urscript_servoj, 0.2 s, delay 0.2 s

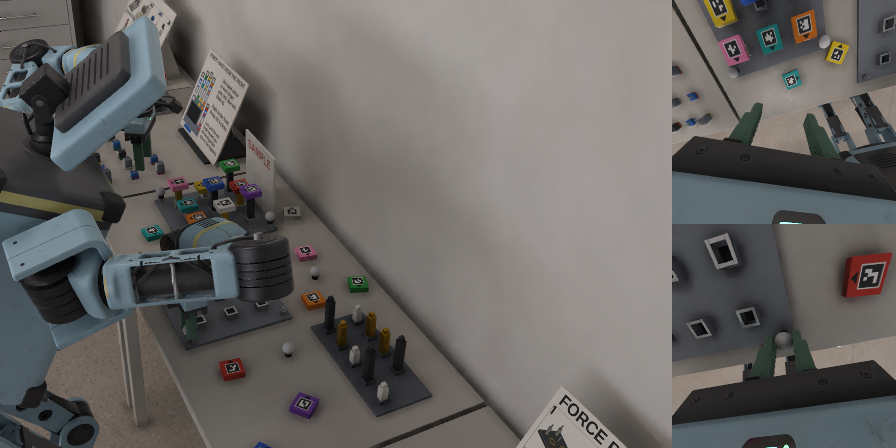R joints -48 146 60 140 82 -67 104, 309 -139 44, 0 0 -100, 0 -100 0, 23. L joints 144 71 -100 132 -73 96 31, 361 304 208, 0 0 -100, -50 -86 0, 58. Torso joints 404. Base. Camera -59 -1319 1114, 43 72 -55, 88 -48 6
servoj([-0.8304, 2.5451, 1.0435, 2.4374, 1.4346, -1.1609, 1.8141]) # right
rq_move(202) # right
servoj([2.5150, 1.2390, -1.7367, 2.2962, -1.2660, 1.6773, 0.5352]) # left
rq_move(120) # left
set_torso([0.404])
set_base([0.000, 0.000, 0.0000])

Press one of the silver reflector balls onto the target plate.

servoj([-0.8235, 2.5471, 1.0494, 2.4389, 1.4461, -1.1627, 1.8145]) # right
rq_move(170) # right
